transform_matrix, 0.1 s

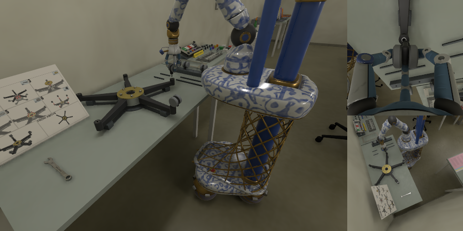R 456 22 921, 0 -1 -100, 68 -73 0, 35, tips 0 -31 145, 27 17 145, -11 7 144. Base. Camera -193 917 1296, 50 -66 -56, -81 -58 -3
matrix: 0.732 0.681 0.001 0.456 0.681 -0.732 -0.005 0.022 -0.003 0.004 -1.000 0.921; gripper: 0.035; thumb: 0.000 -0.031 0.145; index: 0.027 0.017 0.145; middle: -0.011 0.007 0.144
base: 0.000 0.000 0.000

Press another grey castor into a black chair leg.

matrix: 0.732 0.681 0.001 0.455 0.681 -0.732 0.003 0.022 0.003 -0.002 -1.000 0.921; gripper: 0.020; thumb: 0.000 0.005 0.125; index: -0.016 -0.012 0.109; middle: 0.026 -0.013 0.109
